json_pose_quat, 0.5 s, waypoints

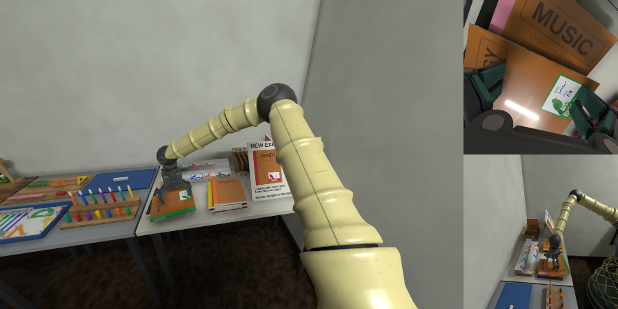R 799 -104 44, 0 0 -100, -1 -100 0, 112. Base. Head -29 28. Camera 129 -44 607, 77 -43 -47, -48 -88 0
{"arm": {"position": [0.799, -0.104, 0.044], "rotation": [0.002, 1.000, -0.007, 0.000], "gripper": 0.112}, "base": [0.000, 0.000, 0.000], "head": [-0.505, 0.490]}

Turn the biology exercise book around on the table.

{"arm": {"position": [0.801, -0.085, 0.039], "rotation": [0.001, 0.946, 0.324, -0.001]}, "base": [0.000, 0.000, -0.001]}
